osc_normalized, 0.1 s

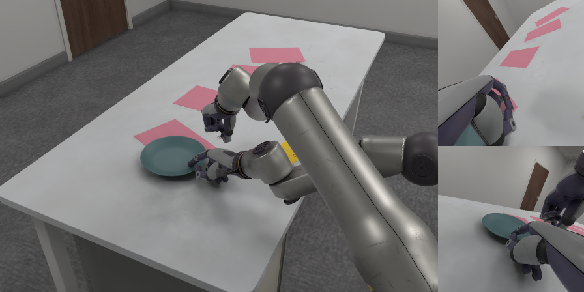R 633 363 -8, 19 38 -91, 96 10 25, 0, tips 36 86 104, 29 124 133, 6 28 84, -11 25 77. L 733 285 50, -1 -3 -100, -98 -21 1, 0, tips 17 -45 112, 23 -55 113, 6 -32 78, -11 -28 71. Camera -191 550 704, 79 -22 -57, -27 -96 -1

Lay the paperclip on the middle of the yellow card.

[0.000, 0.000, 0.000, 0.000, 0.000, 0.000, 1.00, 0.000, 0.000, 0.000, -0.006, -0.007, 0.000, 0.000, 0.000, 0.000, 0.000, 0.000, 0.000, -0.008, -0.142, -0.010, 0.003, -0.005, -0.079, 1.00, 0.000, 0.000, 0.000, 0.000, 0.000, 0.000, 0.000, 0.000, 0.000, 0.000, 0.000, 0.000]
